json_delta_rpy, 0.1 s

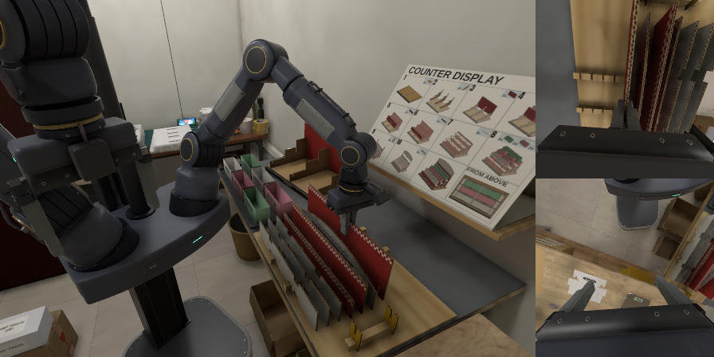R 408 -180 378, 0 0 -100, 0 100 0, 110. L 523 301 121, 0 0 -100, -45 -89 0, 3. Base. Camera 759 -250 585, -60 64 -47, 75 67 -4

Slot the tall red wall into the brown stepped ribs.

{"left": {"position": {"x": -2.6, "y": 3.4, "z": 17.9}, "grip": 0.00}}
